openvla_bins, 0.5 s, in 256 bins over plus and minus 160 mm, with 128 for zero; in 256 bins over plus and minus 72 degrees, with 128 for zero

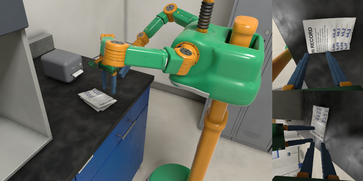R -67 -79 1029, -45 82 -35, 22 48 85, 15. L -121 -8 969, -5 82 58, -78 -39 49, 45. Camera 610, 4 -82 -57

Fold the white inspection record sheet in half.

128 128 128 128 128 128 48 84 117 110 128 128 128 143
